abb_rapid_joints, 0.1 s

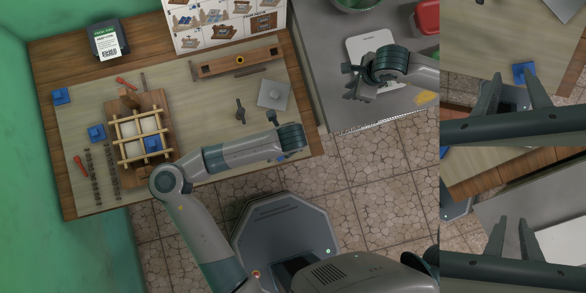R joints 86 44 -76 105 -90 101 3, 594 -243 165, 0 0 -100, 84 -53 -1, 24. L joints 79 21 -81 115 83 -99 112, 496 28 94, 0 0 -100, 33 -94 -1, 44. Torso joints 722. Base. Camera 452 236 1199, 9 -3 -100, -30 -95 0
T_ROB_R: MoveAbsJ [85.8,44.1,-76.2,105.3,-90.0,101.0,3.1], vmax, fine, tool0;
T_ROB_R: g_MoveTo 24.3;
T_ROB_L: MoveAbsJ [79.3,20.9,-80.8,115.2,83.1,-99.3,112.2], vmax, fine, tool0;
T_ROB_L: g_MoveTo 44.2;
Set_torso [722.1];
Set_base [0.0,0.0,0.0];

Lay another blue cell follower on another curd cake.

T_ROB_R: MoveAbsJ [85.7,44.1,-76.2,105.3,-90.1,101.0,3.1], vmax, fine, tool0;
T_ROB_L: MoveAbsJ [78.6,16.8,-81.5,114.6,81.7,-98.8,117.6], vmax, fine, tool0;
T_ROB_L: g_MoveTo 49.2;
Set_base [0.0,0.1,0.0];
